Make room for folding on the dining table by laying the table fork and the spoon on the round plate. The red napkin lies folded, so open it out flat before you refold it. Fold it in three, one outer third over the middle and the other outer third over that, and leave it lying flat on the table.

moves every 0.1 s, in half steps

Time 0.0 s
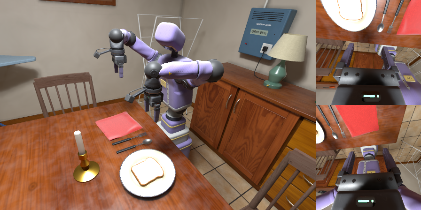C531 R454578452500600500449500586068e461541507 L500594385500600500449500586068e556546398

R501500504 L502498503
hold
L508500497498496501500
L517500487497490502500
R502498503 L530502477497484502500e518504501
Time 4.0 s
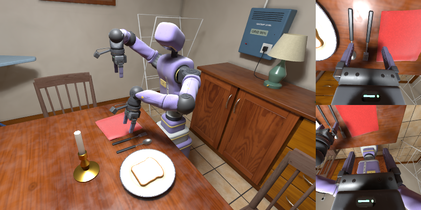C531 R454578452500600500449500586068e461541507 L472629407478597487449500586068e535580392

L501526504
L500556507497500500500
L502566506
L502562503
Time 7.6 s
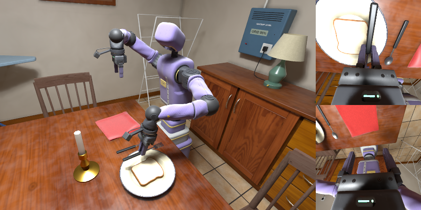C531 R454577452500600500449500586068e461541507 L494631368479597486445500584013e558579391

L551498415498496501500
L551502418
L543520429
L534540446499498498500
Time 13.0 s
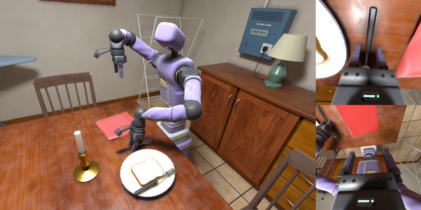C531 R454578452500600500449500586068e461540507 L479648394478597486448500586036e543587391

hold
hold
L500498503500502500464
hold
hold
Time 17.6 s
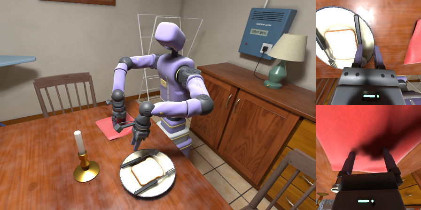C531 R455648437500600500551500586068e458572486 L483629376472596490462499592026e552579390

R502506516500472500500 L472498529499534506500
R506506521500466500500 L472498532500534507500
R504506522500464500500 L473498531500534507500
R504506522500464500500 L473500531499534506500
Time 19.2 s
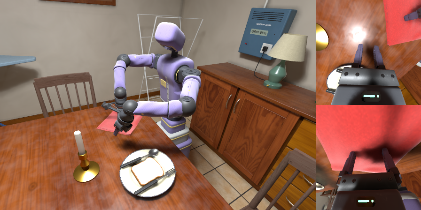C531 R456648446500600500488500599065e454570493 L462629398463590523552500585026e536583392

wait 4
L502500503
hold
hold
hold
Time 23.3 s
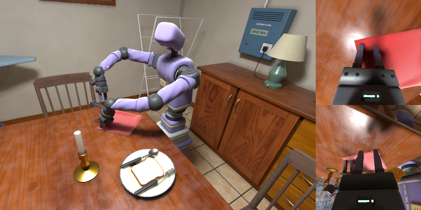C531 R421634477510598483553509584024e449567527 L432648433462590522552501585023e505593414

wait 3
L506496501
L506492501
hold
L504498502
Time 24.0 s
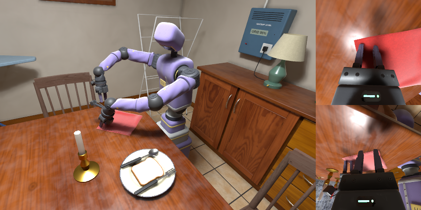C531 R421634476510598483553509584024e449567527 L432647433462590522552501585023e505593413

hold
hold
L504498499
hold
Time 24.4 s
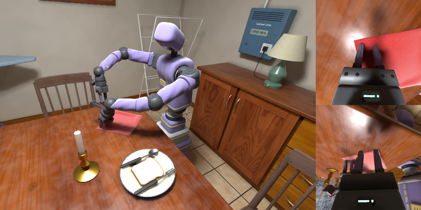C531 R421634477510598483553509584024e449567527 L432647433462590522552501585023e505593414

L506498501500500500477
hold
hold
hold
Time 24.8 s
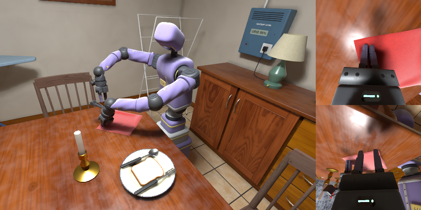C531 R421634477510598483553509584024e449567527 L432647433462590522552501585000e505593414

hold
hold
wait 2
L506496501500500500524
L506494501
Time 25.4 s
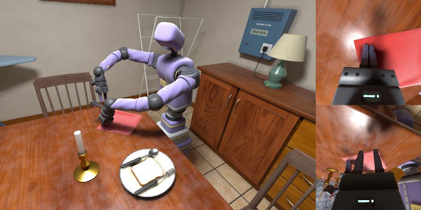C531 R421634477510598483553509584024e449567527 L432647433462590522552500585009e505593413

L504498499
L503502500
hold
L506498501
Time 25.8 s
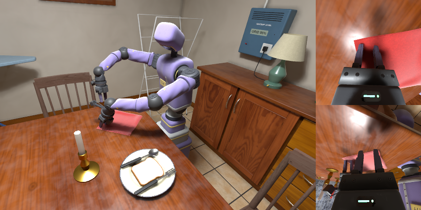C531 R421634477510598483553509584024e449567527 L432647433462590522552500585024e505593414

hold
hold
L506498501500500500490
L506498501500500500490
L504498502500500500490
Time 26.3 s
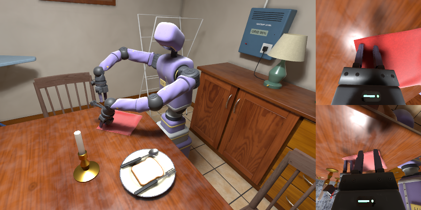C531 R421634477510598483553509584024e449567527 L432647433463590522552500585016e505593414

L504498502500500500490
L506498501500500500493
L504498499501500502493
hold
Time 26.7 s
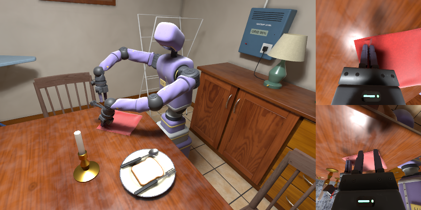C531 R421634477510598483553509584024e449567527 L432647433462590523552500585004e505593414

L506498501500500500495
hold
hold
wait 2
R506500475498516497500 L515472506
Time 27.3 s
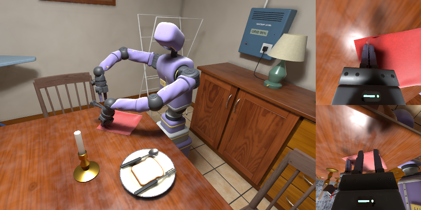C531 R421634477510598483553509584024e449567527 L432647433462590523552500585002e505593414

R509500453495530494500 L524446512e509466475
R510500444494534492500 L529438515e513466475
R510500444492536493500 L535438519500500500500e514470476
R507500444492536493500 L544438524
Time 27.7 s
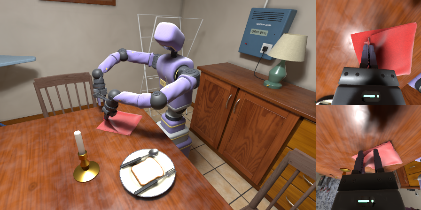C531 R422634465510597477573509568024e448568520 L437635436462590522552501586002e509586407

R508500445494536492500 L554440531
R510500444492536493500 L562450538
R513500445492534493500 L571462543
R516502445492534493500 L577474547
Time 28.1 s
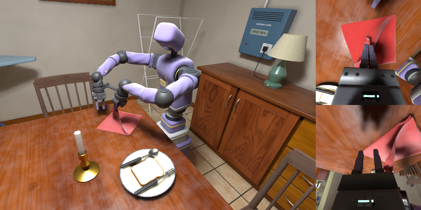C531 R424635452509595470589506546024e448570512 L450624443461590522551501586002e515580401

R519504443492536493500 L571482543
R526508439492536493500 L546492527
R535510438492536493500 L519498511
R540512437492536493500
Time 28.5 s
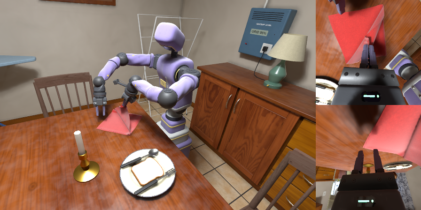C531 R429637439505593463598503520024e450571504 L460622449462590522552501586002e518579399

R538510441495532494500e519504450
R523504464496520495500e516500465
Re506504485
R504498502
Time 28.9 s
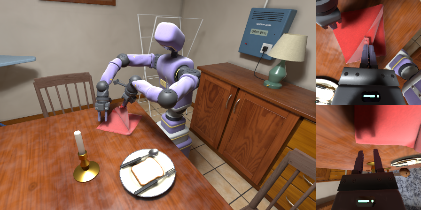C531 R433638430502592460600499505024e453570497 L460622449462590522552501586002e518579399

hold
hold
hold
R502498506
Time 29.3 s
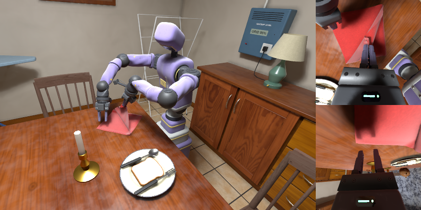C531 R433638430502591460600499505024e453570497 L460622449462590522552501586002e518579399

L500498503
hold
hold
hold
hold
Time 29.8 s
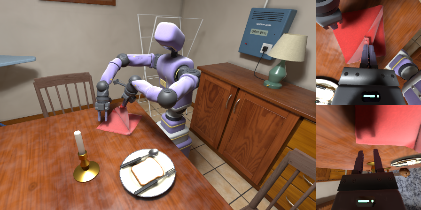C531 R433638431502591460600499505024e452570497 L460622449462590522552501586002e517579399

R501526502
R500552500
R502546499
R503528500
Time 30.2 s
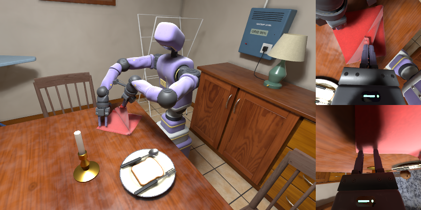C531 R433647430503592460600499505024e453577495 L460622449462590522552501586002e517579399

R504512502
hold
hold
L501500502
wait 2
R504498505
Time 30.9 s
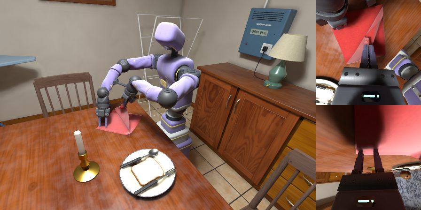C531 R433648430502591459600500505024e453578495 L460622449462590522552501586002e517579399

R504494505
R504496502
R504500502
hold
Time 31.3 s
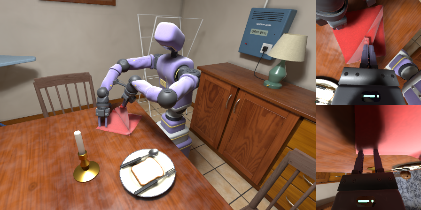C531 R433648430502591460600500505024e453578495 L460622449462590522552501586002e517579399

hold
hold
R504498502500500500490
R504498502500500500490
R502500503500500500490
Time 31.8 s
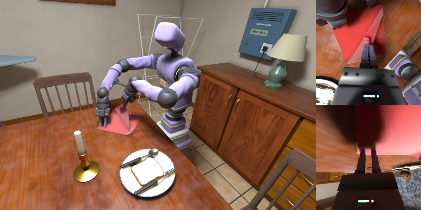C531 R433648430502592460600500505014e453578495 L460622449462590522552501586002e517579399

R504500505500500500493
R505498504500500500493
R504498502500500500493
R504498502498500501495
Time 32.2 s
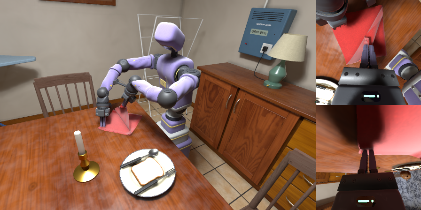C531 R433648430502592460600500505004e453578495 L460622449462590522552501586002e517579399

hold
hold
hold
hold
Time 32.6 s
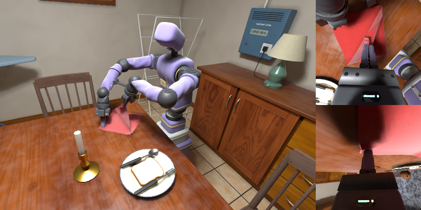C531 R433648430502591459600500505000e453578495 L460622449462590522552501586002e517579399

hold
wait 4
R515494506501500502524
R524492512e496492511
R520492510
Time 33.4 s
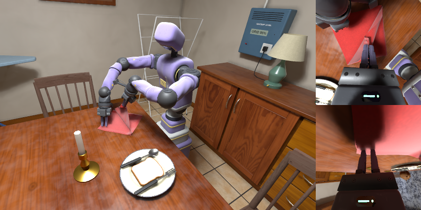C531 R434647430501592460600501505011e452576496 L460622449462590522552501586002e517579399

R508496504
R501502502
R504506502
R504504502
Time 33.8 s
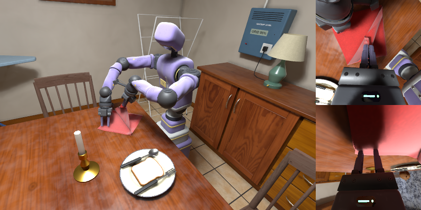C531 R436647431501592460600501505024e452576496 L460622449462590522552501586002e517579399

hold
hold
R504500502500500500490
R504500502500500500490
R502500503500500500490
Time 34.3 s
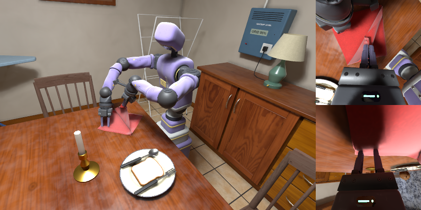C531 R436648431501592460600501505023e452576496 L460622449462590522552501586002e517579399

R502500503500500500490
R504500502500500500493
R504500502500500500493
hold
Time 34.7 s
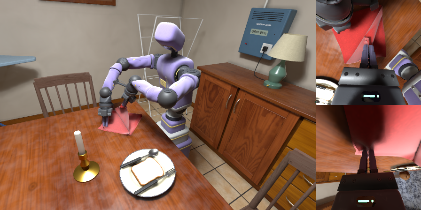C531 R436648431502592460600500505005e453576496 L460622449462590522552501586002e517579399

R502498503500500500495
hold
hold
hold
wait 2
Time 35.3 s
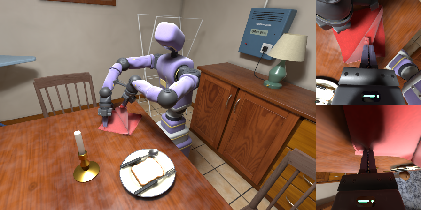C531 R436648431502592460600500505002e452576496 L460622449462590522552501586002e517579399

R499468518493502500500 L502484483491508512500
R497438535487502500500 L503470465484514522500
R496426541484500499500 L504464459482516526500
R495426539484500499500 L504466459481518527500
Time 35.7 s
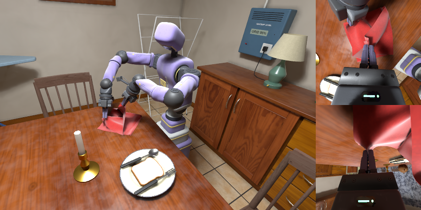C531 R435637436501588453600501504002e450568507 L460617443452586518558515580002e523577396

R494426538486502498500 L502466460480518526500
R494426538486502498500 L501464459480518526500
R495426539484500499500 L501464459481516527500
R495426539484500499500 L504464459482516526500
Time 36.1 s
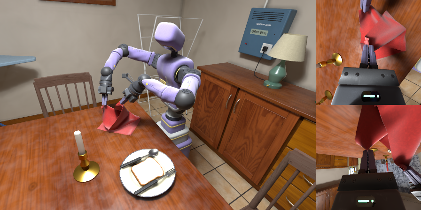C531 R433619446501581442600501503002e449561522 L460609432436575514563541566002e534576392

R494428538486500498500 L504464459481518525500
R494426538486500498500 L504464462481518527500
R494426538484502499500 L503462465481516527500
R494428538484502499500 L504460466480516526500
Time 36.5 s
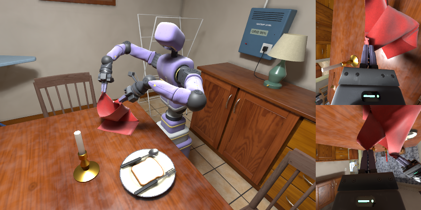C531 R431604454500574433600501501002e452560536 L460600424424563514560562550002e544575390

R494438532486500498500 L504462472477514523500
R495448526487500500500 L503468475475512520500
R494458522489502499500 L501470479471512518500e517486499
R496464518490502500500 L502470483468510517500e513488500
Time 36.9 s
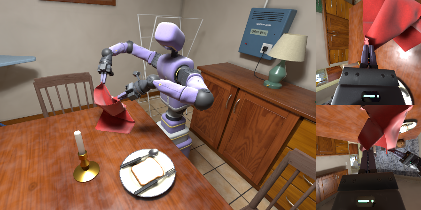C531 R429593459500568426600500500002e455560544 L460593418416553510554579530002e551573390

R497468515490500500500e507498512 L503470485468510514500
R497468515490500500500 L503468485468510514500
R495468516490502500500 L505468486469510516500
R496468518490502500500 L505468486468510517500
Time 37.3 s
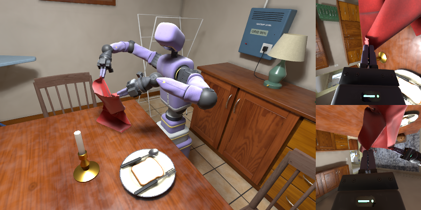C531 R428586463500562421600500500002e457560548 L461587415411545505545589505002e554572390

R496466518490500500500 L503468488467510516500
R497466515490500500500 L504468489468508514500
R497468515490502500500 L506466488469508516500
R498468517490502500500 L506466488469510516500
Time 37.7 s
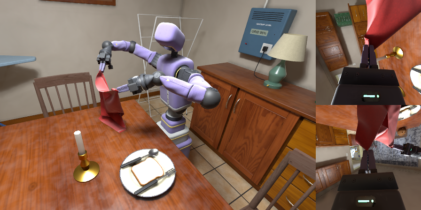C531 R427579466499556417600500499002e459561551 L461580412406535501534592480002e557572391

R498468517490502500500 L505468491467510516500
R498468517490502500500 L507468492468510517500
R502468519490500500500 L510468493469510516500
R506468518490500500500 L514470495470512513500
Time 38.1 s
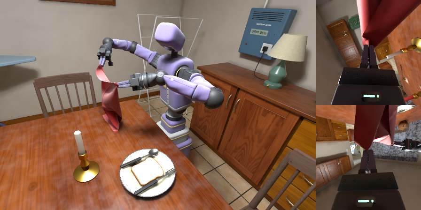C531 R426572470498549413600500498002e461563554 L463573410403524502521587456002e561572391

R510466520490498500500 L517468499471516512500
R516462523492496499500 L521462501472520509500
R522462526492496499500 L528462506473522508500
R526464528492494499500 L533462510473524508500
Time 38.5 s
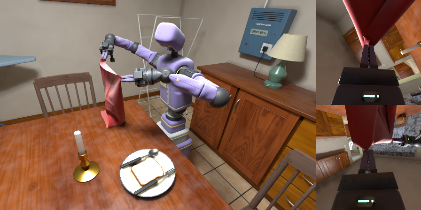C531 R430564475501543410600500501002e463564558 L468565411403519513507577437002e566571392

R531466527492494499500 L537462512473526508500
R531466524492494499500 L537464515472526506500
R531466524492492499500 L538464516472526506500
R531466527492492499500 L538464516474526505500
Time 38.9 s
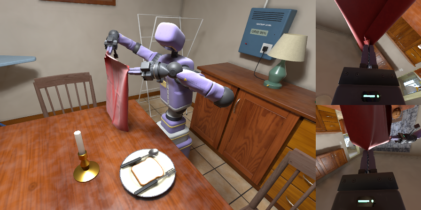C531 R435558480505538408600499505002e466566562 L475558413405518525491564424002e571572394

R531466527492494499500 L538466516475526507500
R530468525493494500500 L538468516475524507500
R523476517494496499500 L527476512481518505500
R514486512497498500500 L516486508487512503500
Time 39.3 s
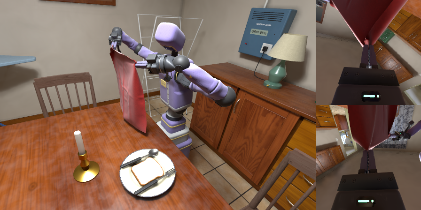C531 R441552485508533406600499509002e469567564 L482552416409519538476550417002e573571395

R509490508497498500500 L511490504491508502500
R509490508497498500500 L514492505494506502500
R509490508498498501500 L514490505494506502500
R512492509498498501500 L512490506493506500500
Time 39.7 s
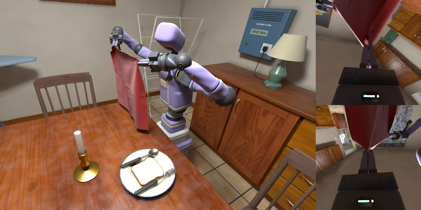C531 R443550486510531405599500510002e469567565 L485549417412520542470544415002e573571395

R509492508497498500500 L511490504493506500500e492498496
R510490510497498500500 L512490506491508502500e492500496
R513486510497498500500 L516488508490510503500e487508493
R515486513497498500500e498498501 L519488505490510503500e466532486
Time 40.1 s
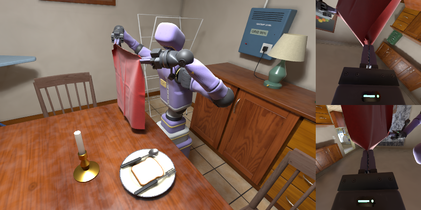C531 R445547488511529405599500512002e470568566 L487547418414523546464537414002e572572394

R518488514497496500500e504498505 L521488504491510505500e463534488
R517486512496496501500 L521488504491510505500e467524490
R525484519496494501500 L528484514485516504500e456520489
R535484529497492500500 L540484519478522504500e436526486
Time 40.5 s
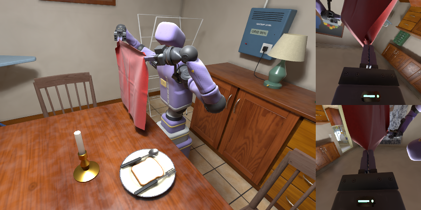C531 R450544492515526405599500515002e472569567 L492544420419525553454528416002e564578392

R544486534497488500500 L548486523475528504500e433520488
R550492535501484502500 L551490527478530501500e438514492
R552496535504482502500 L553496530480530500500e446506496
R555500536506480501500 L557500532478532501500e450500498
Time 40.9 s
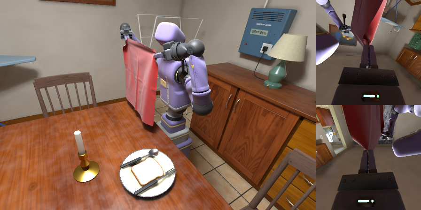C531 R459543497524526407597501525002e474572569 L501543425429532563438516423002e552581390

R555504536506480501500 L558502533478532501500e452498499
R554504537506482501500 L558504533480532500500e456492501
R554504537504482502500 L558504533480532500500
R554504534504480502500 L558504533477532500500
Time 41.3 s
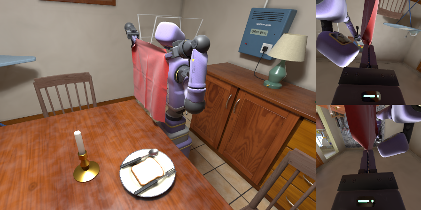C531 R472544506537530412592501539002e477575571 L515544433447543573420503440002e544579390

R540504525503486500500 L541502524484524499500e478484501
R517502512503494500500 L519500508e481494502
L506500501
R501498502 L503498500498500501500
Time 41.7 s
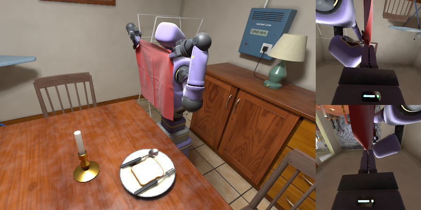C531 R475545508541531414590500543002e477576572 L518545435453547575416501446002e541577390

hold
hold
hold
hold
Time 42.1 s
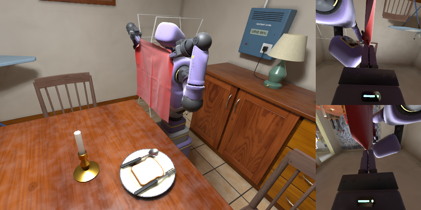C531 R476545508541531414590500543002e477576572 L519545435452547574416500446002e541577390

hold
hold
hold
hold
